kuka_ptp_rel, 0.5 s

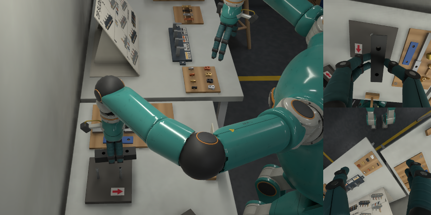R joints 126 50 -50 113 116 -111 10, 368 -53 242, 0 0 -100, 0 100 0, 126, tips 0 -75 146, 12 74 147, -12 74 147. L joints 135 96 -107 97 -73 84 -30, 501 414 105, -1 0 -100, 58 -81 0, 24, tips 0 22 145, 12 -19 146, -12 -19 146. Torso joints 363. Camera 79 996 971, 32 -65 -69, -88 -47 3

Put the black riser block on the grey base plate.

R: PTP_REL {A1 0.00, A2 0.04, A3 0.03, A4 0.06, A5 0.03, A6 0.01, A7 0.03}
L: PTP_REL {A1 -2.57, A2 0.93, A3 -0.03, A4 -3.13, A5 -0.63, A6 -1.46, A7 -8.90}
L: GRIP(9.0)
